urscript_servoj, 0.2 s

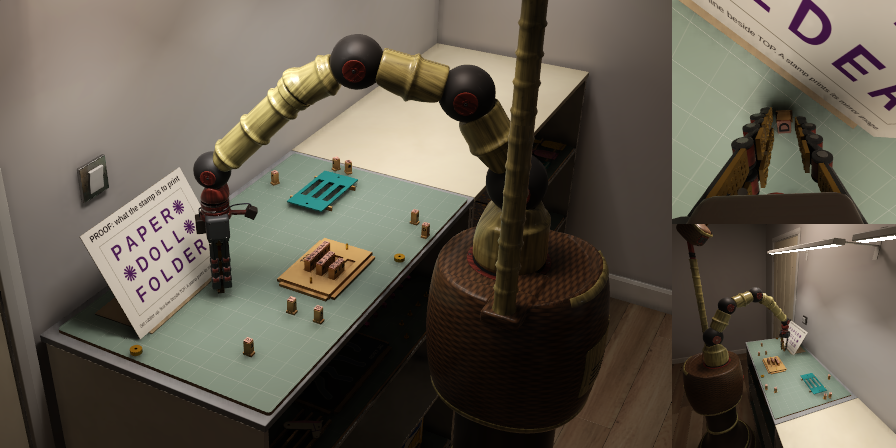R joints -20 31 34 70 0 44 -19, 648 230 960, -1 0 -100, 64 -77 0, 26. Torso joints 331. Base. Camera -510 1759 2228, 42 -75 -51, -87 -49 0
servoj([-0.3561, 0.5436, 0.5996, 1.2258, -0.0014, 0.7753, -0.3401])
rq_move(204)
set_torso([0.331])
set_base([0.000, 0.000, 0.0000])

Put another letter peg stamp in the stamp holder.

servoj([-0.3565, 0.5436, 0.6000, 1.2263, -0.0024, 0.7753, -0.3391])
rq_move(235)
set_base([0.000, 0.000, -0.0001])
